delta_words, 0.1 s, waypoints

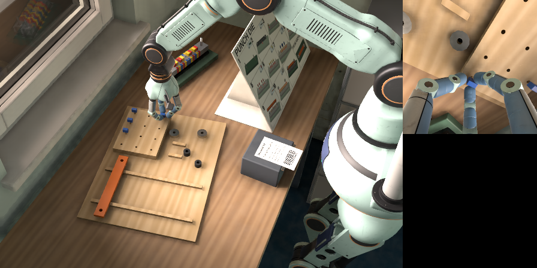R -99 1097 1038, 1 100 0, -97 1 22, 13, tips 0 -14 147, 13 8 147, -13 7 147. Base. Camera 1149, 1 75 66, 100 -1 0

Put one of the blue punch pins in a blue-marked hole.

R cw 1 close 8t500505500i496498500m505497499 B500500500
